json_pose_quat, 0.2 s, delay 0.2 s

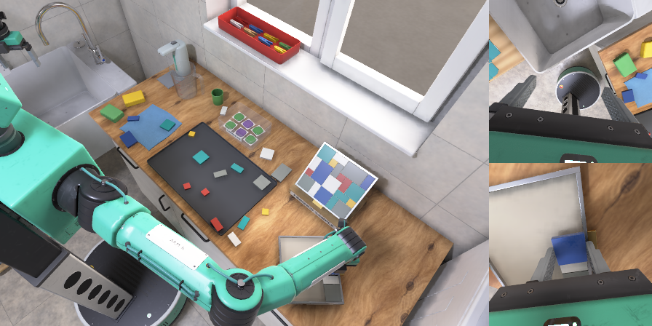R 355 -820 41, 0 0 -100, 51 -86 0, 51. L 348 506 304, 0 0 -100, 59 -80 0, 110. Base. Camera -38 -731 1065, 48 29 -83, 52 -85 0
{"right": {"position": [0.355, -0.820, 0.041], "rotation": [0.000, 0.964, 0.265, 0.000], "gripper": 0.051}, "left": {"position": [0.348, 0.506, 0.304], "rotation": [0.000, -0.950, -0.313, 0.002], "gripper": 0.110}, "base": [0.000, 0.000, 0.000]}

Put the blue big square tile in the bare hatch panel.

{"right": {"position": [0.353, -0.820, 0.036], "gripper": 0.045}, "left": {"rotation": [-0.001, -0.950, -0.313, 0.002]}}
